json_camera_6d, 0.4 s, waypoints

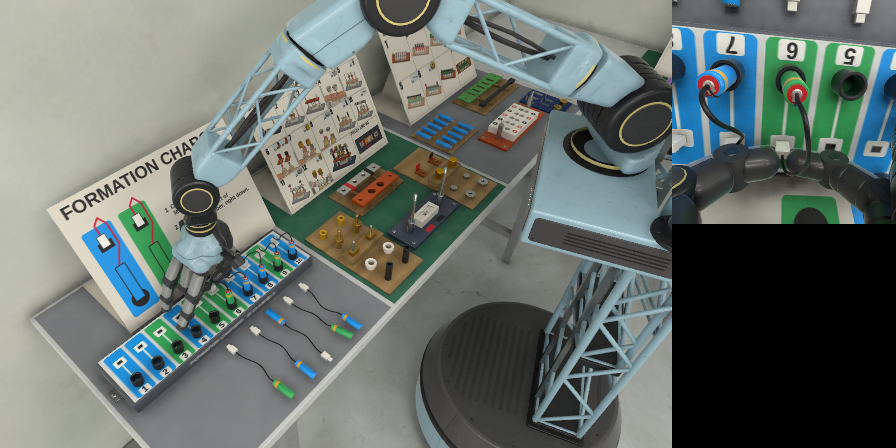R -268 131 1090, -7 72 69, -62 52 -59, 4, tips 0 -16 158, 30 103 173, 0 12 160, -30 94 176. Base. Camera 915, 1 -71 -70
{"arm": {"position": [-0.268, 0.131, 1.090], "rotation": [0.783, 0.469, -0.408, -0.618, 0.517, -0.593], "gripper": 0.004, "thumb": [0.000, -0.016, 0.158], "index": [0.030, 0.103, 0.173], "middle": [0.000, 0.012, 0.160], "ring": [-0.030, 0.094, 0.176]}, "base": [0.000, 0.000, 0.000]}

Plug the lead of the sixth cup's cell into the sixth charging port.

{"arm": {"position": [-0.267, 0.137, 1.096], "rotation": [0.784, 0.456, -0.421, -0.618, 0.510, -0.598], "gripper": 0.000, "thumb": [0.000, -0.008, 0.153], "index": [0.030, 0.109, 0.169], "middle": [0.000, -0.001, 0.154], "ring": [-0.030, 0.094, 0.176]}, "base": [0.000, 0.000, 0.000]}
